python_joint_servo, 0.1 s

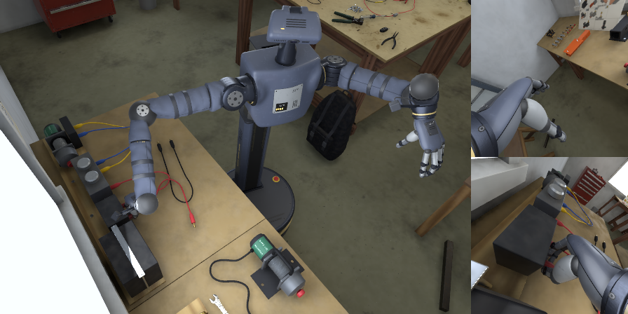R joints 19 93 -49 84 -103 94 -15, 254 -685 61, 3 -14 -99, -98 -22 0, 10, tips 17 33 124, 25 58 125, 7 59 125, -10 43 56, -22 41 51. L joints 100 32 -55 88 65 -107 45, 587 170 461, 0 0 -100, -100 0 0, 96, tips 15 12 123, 21 -106 124, 4 -106 125, -13 -107 122, -28 -104 102. Torso joints 754. Base. Camera 962 -593 1248, -56 26 -79, 36 93 5
right.servo_j([0.333, 1.628, -0.854, 1.467, -1.789, 1.634, -0.258])
right.gripper.move(0.010)
right.move_thumb(0.017, 0.033, 0.124)
right.move_index(0.025, 0.058, 0.125)
right.move_middle(0.007, 0.059, 0.125)
right.move_ring(-0.010, 0.043, 0.056)
right.move_little(-0.022, 0.041, 0.051)
left.servo_j([1.738, 0.550, -0.957, 1.530, 1.133, -1.874, 0.786])
left.gripper.move(0.096)
left.move_thumb(0.015, 0.012, 0.123)
left.move_index(0.021, -0.106, 0.124)
left.move_middle(0.004, -0.106, 0.125)
left.move_ring(-0.013, -0.107, 0.122)
left.move_little(-0.028, -0.104, 0.102)
torso.move(0.754)
base.move(0.000, 0.000, 0.000)

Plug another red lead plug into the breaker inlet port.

right.servo_j([0.332, 1.633, -0.856, 1.473, -1.784, 1.634, -0.253])
right.gripper.move(0.000)
right.move_thumb(0.016, 0.033, 0.124)
right.move_index(0.025, 0.058, 0.126)
right.move_ring(-0.011, 0.042, 0.056)
right.move_little(-0.021, 0.042, 0.051)
left.servo_j([1.738, 0.552, -0.956, 1.532, 1.134, -1.875, 0.786])
